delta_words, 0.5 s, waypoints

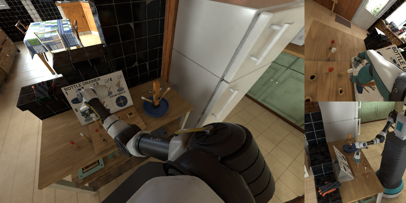R -380 611 417, 0 100 0, -100 0 0, 37, tips 15 21 124, 23 73 125, 6 73 125, -10 40 66, -22 39 59. Base. Head -42 48. Camera 777, 0 75 66, 100 0 0

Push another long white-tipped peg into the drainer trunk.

R left 1 down 22 close 10t500505500i500496500m500495500r500500500l500500500 B500500500 E500500
